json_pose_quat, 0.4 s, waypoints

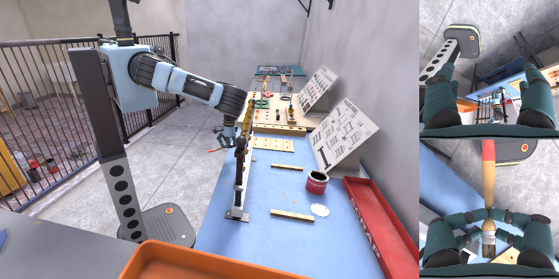R 419 -166 67, -11 0 -99, 6 100 -1, 1, tips 19 -9 108, 19 8 107, -19 16 107, -19 -18 108. L 341 439 303, 1 -38 -93, 100 3 0, 112, tips 18 66 131, 19 -66 131, -19 -66 131, -19 66 131. Base. Camera -113 -924 618, 44 77 -47, 86 -51 -3
{"right": {"position": [0.419, -0.166, 0.067], "rotation": [0.056, -0.032, -0.998, 0.002], "gripper": 0.001, "thumb": [0.019, -0.009, 0.108], "index": [0.019, 0.008, 0.107], "middle": [-0.019, 0.016, 0.107], "ring": [-0.019, -0.018, 0.108]}, "left": {"position": [0.341, 0.439, 0.303], "rotation": [0.138, 0.683, 0.705, -0.135], "gripper": 0.112, "thumb": [0.018, 0.066, 0.131], "index": [0.019, -0.066, 0.131], "middle": [-0.019, -0.066, 0.131], "ring": [-0.019, 0.066, 0.131]}, "base": [0.000, 0.000, 0.000]}

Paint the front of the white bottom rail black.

{"right": {"position": [0.430, -0.175, 0.029], "rotation": [0.050, -0.031, -0.998, -0.001], "gripper": 0.000, "thumb": [0.019, 0.000, 0.100], "index": [0.019, -0.006, 0.093], "middle": [-0.019, 0.000, 0.095], "ring": [-0.019, 0.001, 0.093]}, "left": {"position": [0.340, 0.439, 0.304]}}
